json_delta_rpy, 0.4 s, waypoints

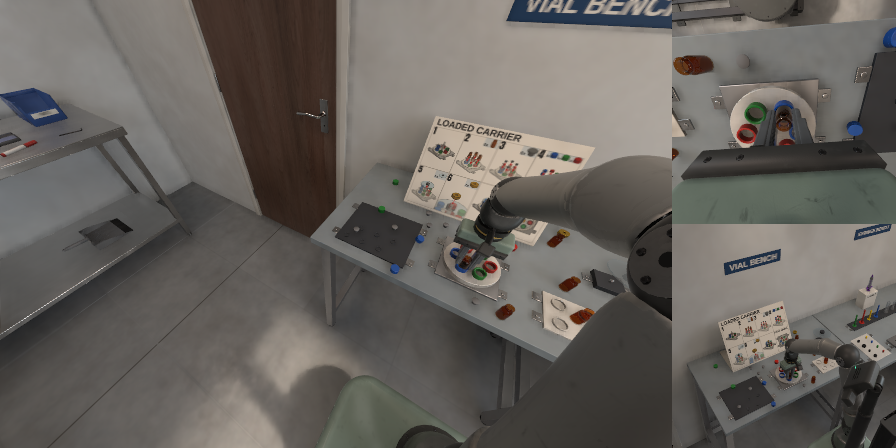R 472 63 54, 0 0 -100, 0 100 0, 23. Base. Camera 2 191 557, 60 35 -72, 50 -86 0

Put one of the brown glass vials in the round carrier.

{"arm": {"position": {"x": 0.1, "y": 0.1, "z": -3.5}, "rotation": {"roll": -0.1, "pitch": 0.1, "yaw": -0.1}, "grip": 0.33}, "base": {"forward": 0.0, "left": 0.4, "turn_left": 0.0}}
